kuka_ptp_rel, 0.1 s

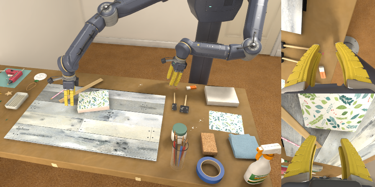R joints 41 75 -70 42 112 -68 -105, 370 -914 790, 0 -17 -99, 100 0 0, 71. L joints 52 -16 -98 90 78 -96 47, 283 -309 780, 0 -24 -97, -100 0 0, 45. Camera 1334 -637 1607, -76 10 -65, 14 99 -1

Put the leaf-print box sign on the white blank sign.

R: GRIP(70.1)
L: PTP_REL {A1 -0.05, A2 0.00, A3 -0.03, A4 -0.12, A5 -0.08, A6 0.12, A7 -0.13}
L: GRIP(44.2)
